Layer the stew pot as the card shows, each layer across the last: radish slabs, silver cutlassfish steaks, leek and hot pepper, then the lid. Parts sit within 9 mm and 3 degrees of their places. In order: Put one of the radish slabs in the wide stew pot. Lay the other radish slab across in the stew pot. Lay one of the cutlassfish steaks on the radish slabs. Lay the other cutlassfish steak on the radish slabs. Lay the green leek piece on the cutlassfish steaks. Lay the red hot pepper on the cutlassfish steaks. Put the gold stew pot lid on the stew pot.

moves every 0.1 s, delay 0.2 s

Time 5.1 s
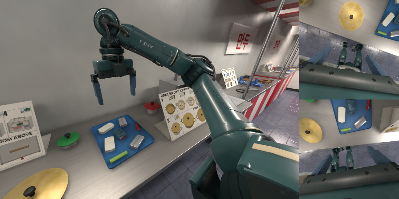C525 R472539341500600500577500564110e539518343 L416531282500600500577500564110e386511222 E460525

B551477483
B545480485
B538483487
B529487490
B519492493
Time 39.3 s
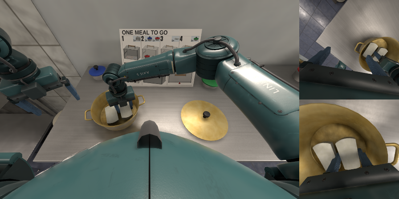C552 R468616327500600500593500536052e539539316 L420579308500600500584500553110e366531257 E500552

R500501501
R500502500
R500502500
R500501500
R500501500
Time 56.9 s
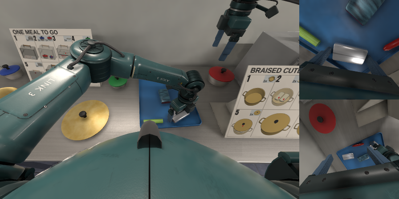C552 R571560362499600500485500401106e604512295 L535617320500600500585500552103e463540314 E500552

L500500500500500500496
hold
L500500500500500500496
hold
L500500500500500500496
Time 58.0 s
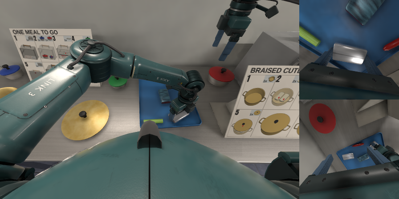C552 R571560362499600500485500401106e604512295 L535617320500600500585500552089e463540314 E500552

hold
L500498500500500500506
L500494500
L500488500
L500483500
L501477500
L500472500
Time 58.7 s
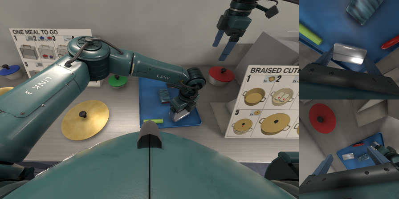C552 R571560362499600500485500401106e604512295 L535613320500600500585500552088e463537315 E500552

L496468499e494477500
L490465500e488476501
L479467500500501500500
L468473499500502500500
L460481499500503501500
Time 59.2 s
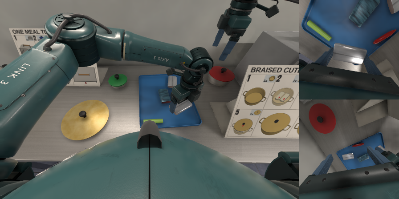C552 R571559362499600500485500401106e604512295 L530595320500600500586500552088e456526315 E500552

L456488499499504501500
L453493499499504500500
L452494500500504500500
L452494499500504501500
L453494499499504501500
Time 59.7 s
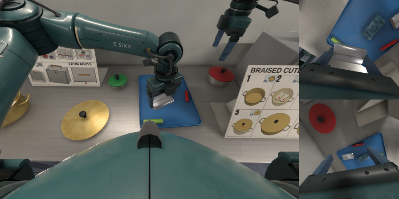C552 R571559362499600500485500401106e604512295 L503588319500600501589499545088e431521315 E500552

L457495499499504501500
L461496500500504501500e464497487
L466497500500504501500e469497487
L470497500500504500500e474499487
L475497500500503500500e478500488
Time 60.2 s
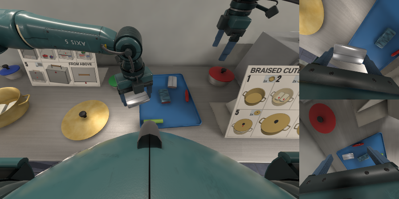C552 R571560362499600500485500401106e604513295 L482586319500600500593500538088e410520309 E500552

L480497500500502500500e481499489
L486497500
L492498500
L497499500500501501500
L499500500
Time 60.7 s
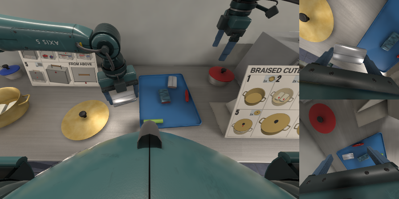C552 R571559362499600500485500401106e604512295 L473584319500600500594500535088e400520304 E500552

L500500500500500500500
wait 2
B500504500
B500510500
B500517499
B500523499
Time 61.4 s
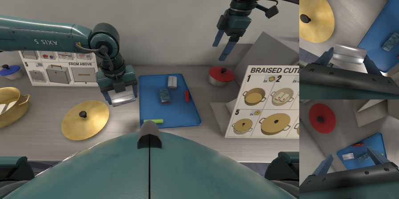C552 R571560362499600500485500401106e604512295 L473584319499600500594501535088e400519304 E500552

B500528499
B500531499
B500533499
B500533499
B500530499
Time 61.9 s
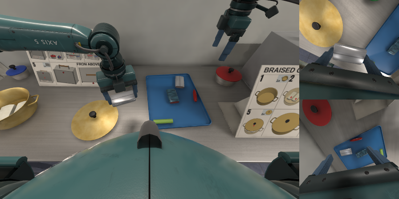C552 R571559362499600500485500401106e604512295 L473584319499600500594501535088e400519304 E500552

B500527499
B500522499
B500516499
B500510500
hold
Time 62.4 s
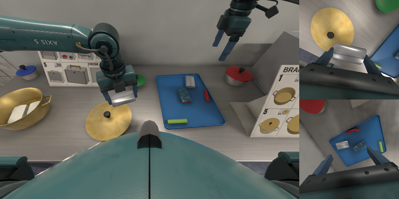C552 R571559362500600500485500401106e604512295 L473584319500600500594500535088e401519304 E500552

hold
hold
hold
hold
R499503501500500500497
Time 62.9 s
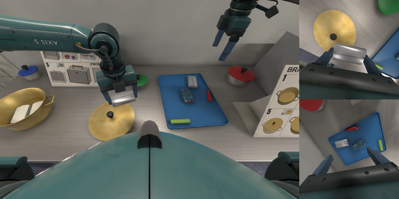C552 R571559362499600500485500401106e604512295 L473584319499600500594501535088e400519304 E500552

R499507503
R499513506
R498517509
R498523511
R497527514
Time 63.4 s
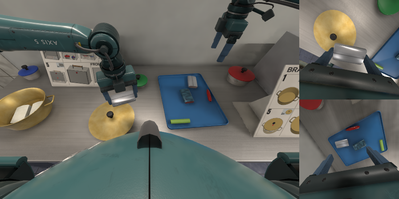C552 R570564364499600500485500401103e603515297 L473584319499600500594500535088e400519304 E500552

R496531516
R495534517
R494536517
R493536516
R494536514
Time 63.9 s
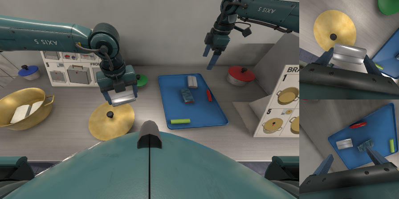C552 R568582373499600500485499401103e596523304 L473584319499600500594500535088e400519304 E500552

R495537511
R496535507
R497531504
R499526502
R500521501501500499500
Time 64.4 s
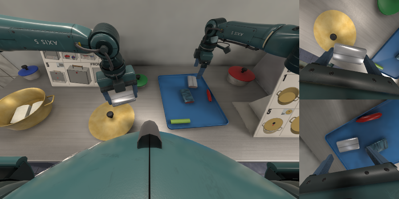C552 R565602378499600500485500401103e590533309 L473584319499600500594500535088e400519304 E500552

R500514500
R500508499
R501504499
hold
R500500500
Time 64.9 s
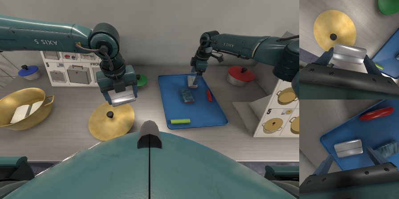C552 R565609378500600501485501401103e590537310 L473584319499600500594500535088e400519304 E500552

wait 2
R500503500
R500506500
R500509500
R500511500500500501500
R500513499
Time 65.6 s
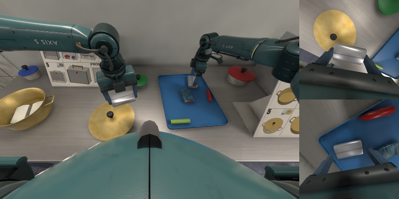C552 R565611378500600500485500401103e589538310 L473584319499600500594500535088e400519304 E500552

R501513499e498503501
R501510500
R500507501
hold
hold
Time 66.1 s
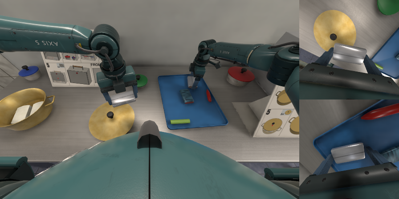C552 R565618378499600500485500401103e588541310 L473585319499600500594500535088e400520304 E500552

hold
hold
R500500500500500500496
hold
hold
R500500500500500500496
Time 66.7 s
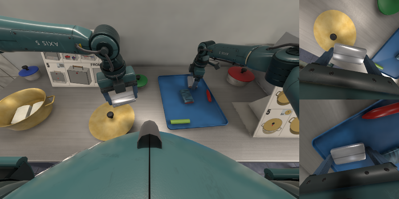C552 R565618378499600500485500401099e588541310 L473585319499600500594500535088e400520304 E500552

hold
R500500500500500500496
hold
R500500500500500500496
hold
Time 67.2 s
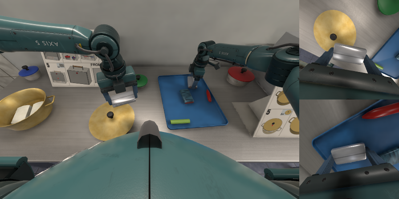C552 R565618378499600501485500401092e588541310 L473585319499600500594500535088e400520304 E500552

hold
R500500500500500500496
hold
R500500500500500500506
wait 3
R500499500
R500497500
R501496500
R501495500
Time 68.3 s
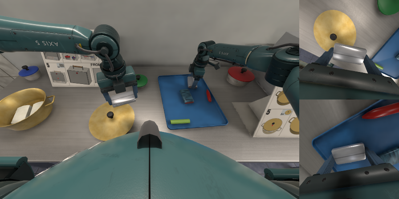C552 R565618378499600500485500401089e588541310 L473585319499600500594500535088e400520304 E500552

R500494500
R500493500
R500492500
R500491500500499500500
R500490500500498500500
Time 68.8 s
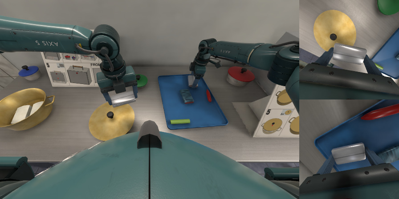C552 R566614378499600500485500401089e589539310 L473585319499600500594500535088e400520304 E500552

R500489500499497500500
R500488499499496500500
R499487500500495500500
R500487500500494500500
R500487500500493500500
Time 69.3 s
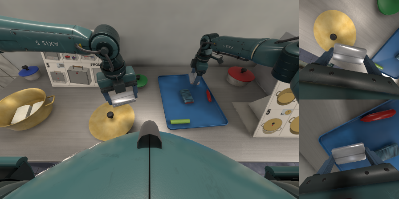C552 R566608378499600500491500400089e590536310 L473585319499600500594500535088e400520304 E500552

R500485499500492500500
R499484499500490500500
R498484499500489500500
R498483497500488500500
R497483495500488500500
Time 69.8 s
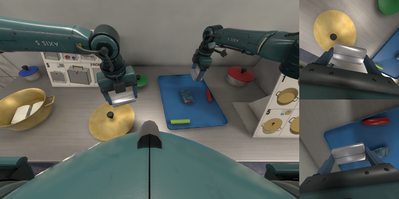C552 R565600378499600500509500400089e591533309 L473585319499600500594500535088e400520304 E500552

R496485493500487500500
R494486491500486500500
R492488490500485500500
R489489489500485500500
R488491488500484500500
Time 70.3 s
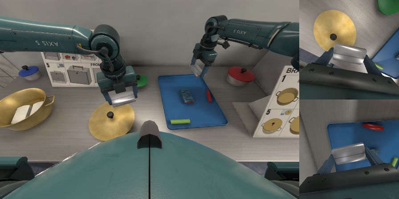C552 R563593374499600500531500405089e594528307 L473585319499600500594500535088e400520304 E500552

R488493487499483500500
R488495486499483500500
R487497486500483500500
R487498485500483500500e503496497
R487498485500482501500e503495497
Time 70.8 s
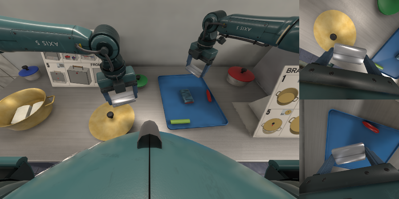C552 R556589367500600500562500422089e597526305 L473585319499600500594500535088e400520304 E500552

R487498485500482500500
R487498486500482500500
R487498486499482500500
R488498487499482500500
R488498487500482500500
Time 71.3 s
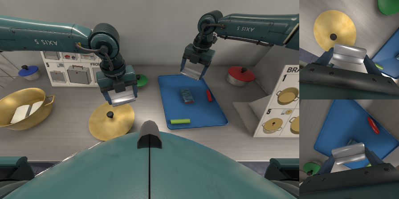C552 R548587359500600500585500448089e598524303 L473584319499600500594500535088e400520304 E500552

R489498487500483500500
R489497487500483500500
R489497488500483501500
R489498488500484501500
R490499488499485500500
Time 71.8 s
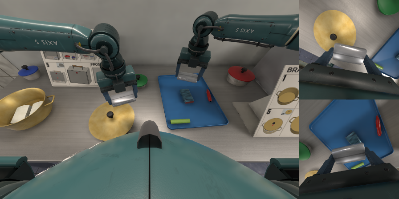C552 R543586352500600500597500476089e599523303 L473584319499600500594500535088e400520304 E500552

R490499489500486500500
R491499490500486500500
R492499492500487500500e498495500
R493499492500488500500e497496501
R493499492500488500500
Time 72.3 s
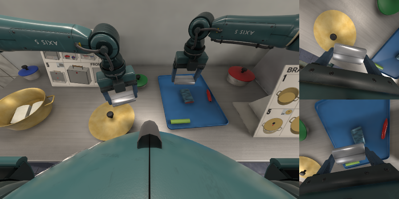C552 R537585346500600499600500507089e598523303 L473584319499600500594501535088e400520304 E500552

R494499492500489500500
R494499493500491500500
R494499493500492500500
R495499494500492500500
R497499496500494500500
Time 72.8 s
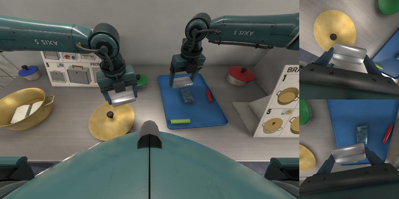C552 R533585342500600500597500526089e597522304 L473584319499600500594500535088e400520304 E500552

R497499497500495500500
R497499497500496500500
R498499498500497500500
hold
hold
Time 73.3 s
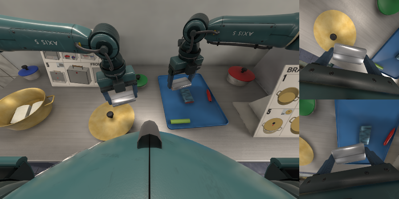C552 R532585340500600500594500535089e597522304 L473584319499600500594500535088e400520304 E500552

hold
B500501500
B500503500
B500507500
B500510500
B500512500
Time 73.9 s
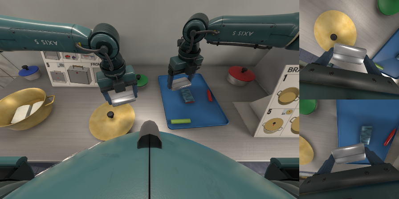C552 R532585340500600500594500535089e597522304 L473584319499600500594501535088e401520304 E500552

B500515500
B500517500
B499520500
B499522500
B500524499
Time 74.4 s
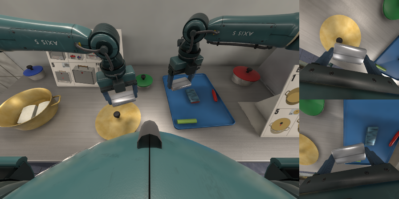C552 R532585340500600500594500535089e597522304 L473584319499600500594501535088e400520304 E500552

B500526499
R500500500 B500529500
B500531500
B499532500
B499533500
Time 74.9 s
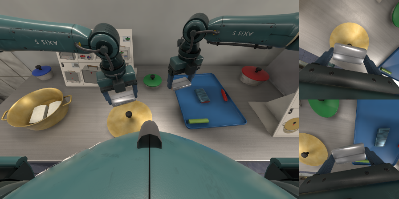C552 R532585340500600500594500535089e597522304 L473584319499600500594501535088e400520304 E500552

B500535500
B500536499
B499537499
B499537500
B500538500
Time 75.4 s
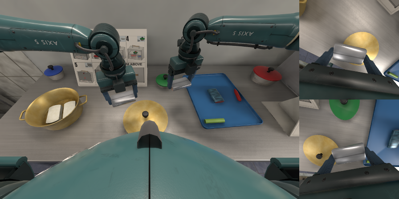C552 R532585340500600500594500535089e597522304 L473584319499600500594500535088e400520303 E500552

B500539500
B499539499
B499539499
B500539500
B500539500
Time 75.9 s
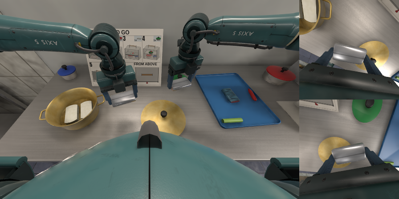C552 R532584340500600500594500535089e597522304 L473584319499600500594500535088e400520304 E500552

B500538500
B499537500
B499536500
B499535499
B500534499
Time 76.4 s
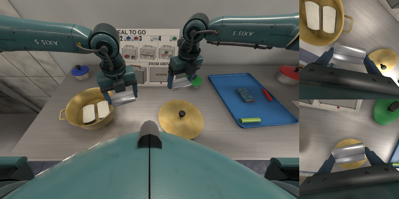C552 R532585340500600500594500535089e599522304 L473584319499600500594500535088e402520304 E500552

B500532500
B500531500
B500529500
B499527500
B499525500
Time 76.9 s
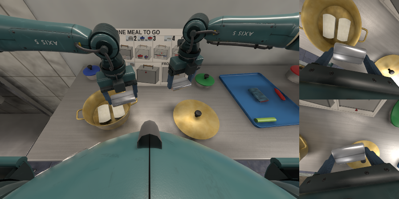C552 R532585340500600500594500535089e597522304 L473584319499600500594500535088e401520304 E500552

B500523499
B500520499
B500517500
B500515500
B500513500
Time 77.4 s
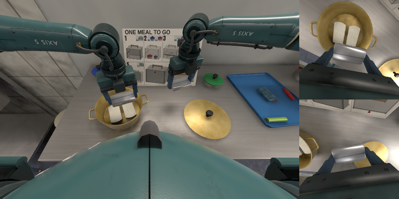C552 R532585340500600500594500535089e597522304 L473584319499600500594500535088e401520304 E500552

B500510500
B500507500
B500505500
hold
hold
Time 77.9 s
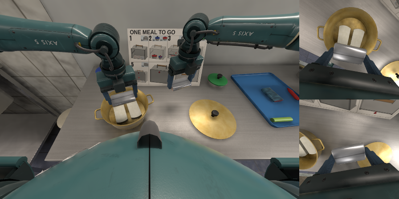C552 R532585340500600500594500535089e597522304 L473584319499600500594500535088e401520304 E500552

hold
L501503500
L500507499
L501513498
L502518497
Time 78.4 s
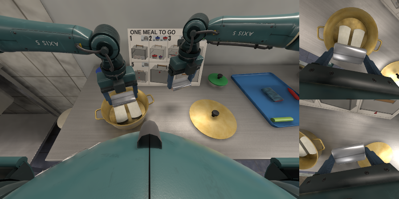C552 R532585340500600500594500535089e597522304 L473587319499600500594500535088e401520304 E500552

L502523497
L502527497500499500500
L502529498
L502528499
L501525500
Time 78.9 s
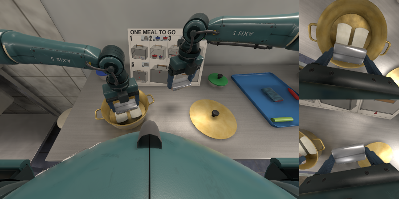C552 R532585340500600500594500535089e597522304 L475599317499600500594501535088e402527306 E500552

L500521500
L499515500500500499500
L500509500e500502500
L500505500
hold
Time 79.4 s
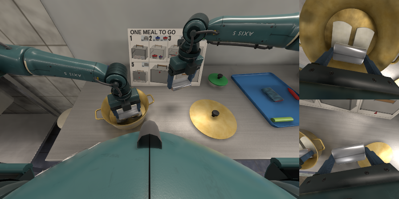C552 R532584340500600500594500535089e597522304 L475609317500600500593500536088e403532308 E500552

hold
L500499500
hold
L500501500
L499502500
L499502499500499500500
L499502499
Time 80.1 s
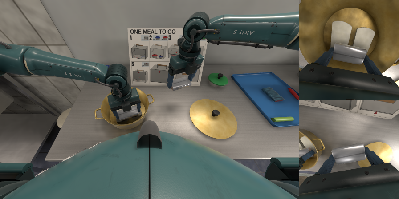C552 R532584340500600500594500535089e597522304 L475610318500600500593500536088e403532308 E500552

hold
L500501500
L500501500
L500502500
L500502499
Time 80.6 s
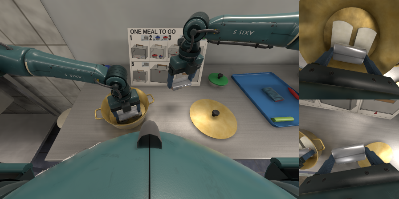C552 R532584340500600500594500535089e597522304 L474611317500600500593500536088e403532308 E500552

L500502499
hold
L500501500
L500502500
L500502500
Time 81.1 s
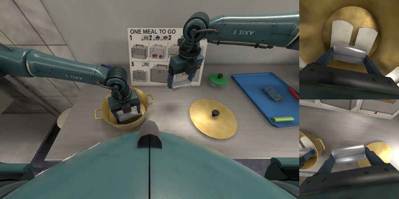C552 R532584340500600500594500535089e597522304 L474612317500600500593500536088e403533308 E500552

L500502500
hold
L500500500
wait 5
L500500500500500500514
L500500500501500500513
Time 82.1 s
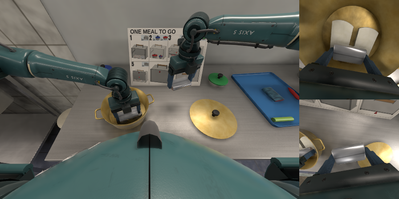C552 R532584340500600500594500535089e597522304 L474612317500600500593500536088e404533308 E500552

hold
L500500500500500500500
hold
hold
L500498500
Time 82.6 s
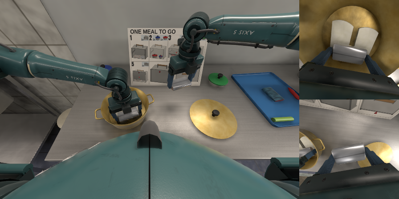C552 R532584340500600500594500535089e597522304 L474612317500600501593500536101e404533308 E500552

L500494500
L500489500
L499484500
L499479500
L500474501500500500496
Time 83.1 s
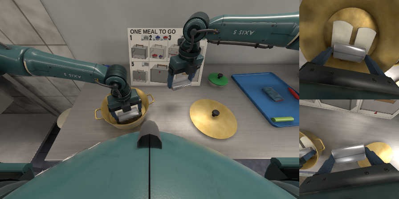C552 R532584340500600500594500535089e597522304 L474608317500600501593500536101e403531307 E500552

L499471501
L496468500500500500496
R497500500 L489467499
R493500499 L480469498500500501496
R487500499 L470477496500499501500
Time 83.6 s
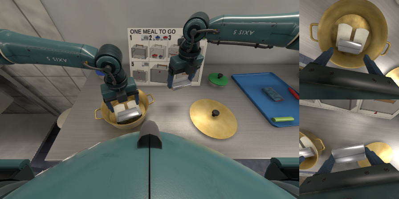C552 R531584340500600500594500535089e596522304 L472591317500600501593500536093e398523303 E500552

R481501498 L463485494499498500496e467495471
R474501497 L459490494499497500500e466499467
R469501496 L458493493500495500496e468504465
R466502495 L459494492500494500500e471507464
R462502494 L461495493500494500496e474508464
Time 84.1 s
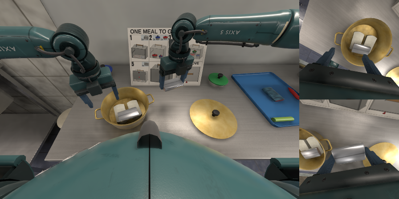C552 R520584339500600500594500535089e588522309 L452583314500600501591500541081e382522287 E500552

R459502494 L464495494500494501500
R457502495 L467495495499493501496
R456502495 L471495495499493500500
R456501495 L474496496500493500496
R458500495 L478497496500494501500
